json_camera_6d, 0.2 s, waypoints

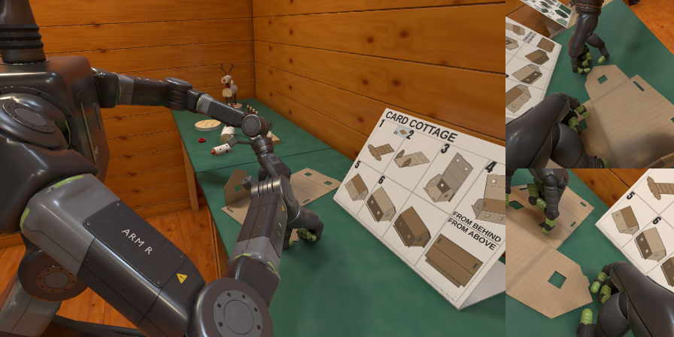R 111 186 763, 0 87 49, 78 -30 55, 16, tips 17 25 106, 17 68 107, 6 44 75, -10 40 66, -22 39 60. L 54 90 916, -4 92 38, -62 -32 71, 49, tips 15 -3 125, 15 -90 125, 7 -44 74, -10 -40 66, -21 -39 60. Base. Camera 503, -4 -90 -44
{"right": {"position": [0.111, 0.186, 0.763], "rotation": [-0.625, -0.383, 0.680, 0.781, -0.304, 0.546], "gripper": 0.016, "thumb": [0.017, 0.025, 0.106], "index": [0.017, 0.068, 0.107], "middle": [0.006, 0.044, 0.075], "ring": [-0.010, 0.040, 0.066], "little": [-0.022, 0.039, 0.060]}, "left": {"position": [0.054, 0.090, 0.916], "rotation": [-0.780, 0.210, -0.590, -0.625, -0.321, 0.712], "gripper": 0.049, "thumb": [0.015, -0.003, 0.125], "index": [0.015, -0.090, 0.125], "middle": [0.007, -0.044, 0.074], "ring": [-0.010, -0.040, 0.066], "little": [-0.021, -0.039, 0.060]}, "base": [0.000, 0.000, 0.000]}

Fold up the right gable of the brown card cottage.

{"right": {"position": [0.109, 0.186, 0.769], "rotation": [-0.625, -0.383, 0.680, 0.781, -0.303, 0.547], "gripper": 0.016, "thumb": [0.016, 0.025, 0.106], "index": [0.016, 0.068, 0.108], "middle": [0.006, 0.044, 0.075], "ring": [-0.010, 0.040, 0.067], "little": [-0.021, 0.039, 0.060]}, "left": {"position": [0.053, 0.096, 0.920], "rotation": [-0.780, 0.209, -0.590, -0.624, -0.320, 0.713], "gripper": 0.048, "thumb": [0.016, -0.005, 0.125], "index": [0.015, -0.090, 0.125], "middle": [0.007, -0.044, 0.074], "ring": [-0.010, -0.040, 0.065], "little": [-0.021, -0.039, 0.060]}, "base": [0.000, 0.000, 0.000]}
